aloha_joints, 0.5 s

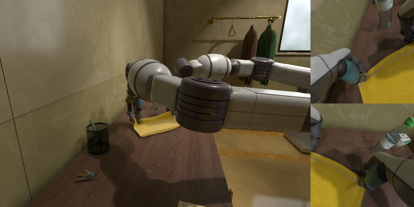R joints 135 -9 -93 62 -103 85 -104, 800 318 42, -24 1 -97, 97 -7 -24, 0, tips 22 45 154, 31 65 154, 6 62 155. L joints -37 113 76 81 93 -70 11, 808 538 40, -24 0 -97, -97 7 24, 0, tips 23 -49 154, 32 -68 155, 5 -63 155. Torso joints 279. Camera 22 978 387, 79 -55 -28, -57 -82 0
[-0.646, 1.976, 1.326, 1.419, 1.624, -1.214, 0.187, 0.00, 0.023, -0.049, 0.154, 0.032, -0.068, 0.155, 0.005, -0.063, 0.155, 2.357, -0.151, -1.616, 1.087, -1.791, 1.481, -1.820, 0.00, 0.022, 0.045, 0.154, 0.031, 0.065, 0.154, 0.006, 0.062, 0.155, 0.279]

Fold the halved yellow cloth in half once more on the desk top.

[-0.658, 2.021, 1.314, 1.360, 1.634, -1.208, 0.169, 0.00, 0.025, -0.082, 0.140, 0.029, -0.048, 0.147, 0.006, -0.054, 0.150, 2.343, -0.168, -1.618, 1.019, -1.786, 1.466, -1.869, 0.00, 0.025, 0.076, 0.142, 0.029, 0.047, 0.146, 0.007, 0.051, 0.149, 0.279]
